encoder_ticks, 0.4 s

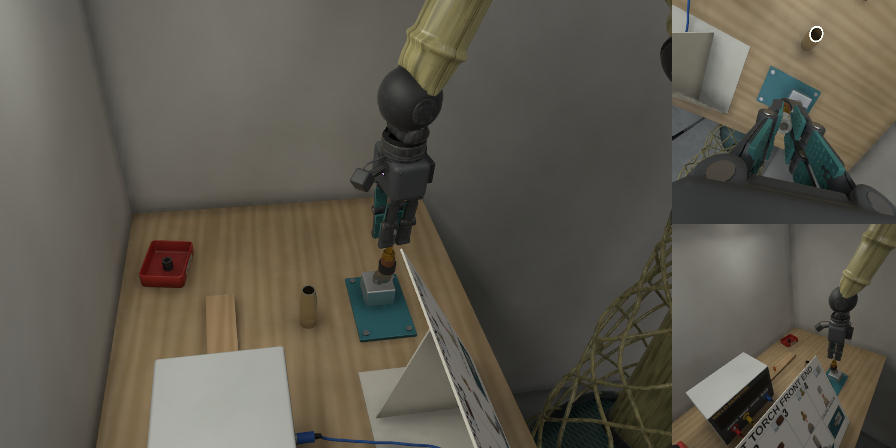R joints 148 9 -11 124 -5 -22 4, 590 -353 193, 1 -1 -100, -25 -97 0, 14. Torso joints 750. Base. Camera 1077 177 785, -45 -63 -63, -83 56 4
3731,2149,1921,3460,1996,1793,2099,14,750,0,0,2048

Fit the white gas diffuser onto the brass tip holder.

3730,2151,1921,3464,1996,1798,2099,9,749,0,0,2048
